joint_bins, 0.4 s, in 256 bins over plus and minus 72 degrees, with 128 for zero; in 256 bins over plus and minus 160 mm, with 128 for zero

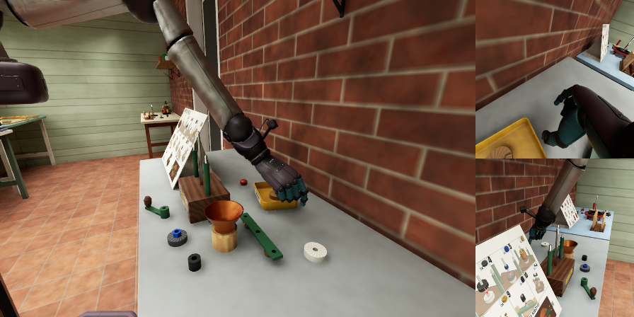R joints 33 85 -8 63 78 -15 -13, 573 -448 67, 37 -2 -93, -5 -100 0, 39, tips 15 10 124, 15 84 125, 6 44 74, -10 41 66, -21 39 59. Torso joints 918. Base. Camera 103 -720 348, 67 68 -31, 71 -71 -2

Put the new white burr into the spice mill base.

143 132 130 119 146 129 106 107 128 128 128 128 129 128 128 128 128 128 128 128 128 128 128 128 128 128 128
